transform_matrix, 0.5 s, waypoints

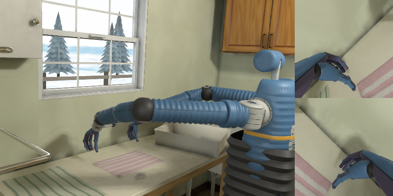R 846 190 86, -5 0 -100, 100 0 -5, 44, tips 15 12 144, 23 71 142, 6 71 142, -11 72 137. L 853 540 88, -5 0 -100, -100 0 5, 45, tips 15 -12 144, 23 -71 142, 6 -71 142, -11 -72 137. Camera -521 1585 703, 66 -73 -16, -73 -68 5
right matrix: 0.003 0.999 -0.053 0.846 1.000 -0.003 -0.002 0.190 -0.002 -0.053 -0.999 0.086; gripper: 0.044; thumb: 0.015 0.012 0.144; index: 0.023 0.071 0.142; middle: 0.006 0.071 0.142; ring: -0.011 0.072 0.137
left matrix: 0.004 -0.999 -0.053 0.853 -1.000 -0.004 -0.005 0.540 0.004 0.053 -0.999 0.088; gripper: 0.045; thumb: 0.015 -0.012 0.144; index: 0.023 -0.071 0.142; middle: 0.006 -0.071 0.142; ring: -0.011 -0.072 0.137

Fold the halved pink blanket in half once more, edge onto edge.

right matrix: 0.003 0.999 -0.047 0.739 1.000 -0.003 -0.002 0.191 -0.002 -0.047 -0.999 0.046; thumb: 0.014 0.012 0.144; middle: 0.006 0.071 0.141
left matrix: 0.003 -0.999 -0.048 0.746 -1.000 -0.003 -0.002 0.545 0.002 0.048 -0.999 0.047; thumb: 0.015 -0.011 0.144
